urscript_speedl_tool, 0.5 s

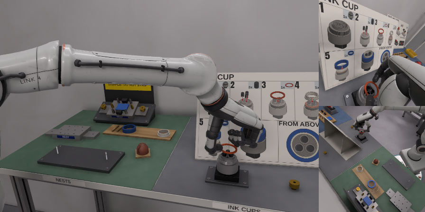R 175 377 673, -6 99 14, 93 0 38, 23, tips 24 36 154, 24 98 156, 9 62 101, -14 58 90, -30 56 81. Camera 1350, -2 33 94, 100 6 0

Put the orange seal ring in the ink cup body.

speedl(in_tool([0.001, -0.002, 0.015, 0.00, 0.00, 0.00]), a=5)
rq_move(214)
set_thumb([0.000, 0.000, 0.000])
set_index([0.000, 0.000, 0.000])
set_middle([0.000, 0.000, 0.000])
set_ring([0.000, 0.000, 0.000])
set_little([0.000, 0.000, 0.000])
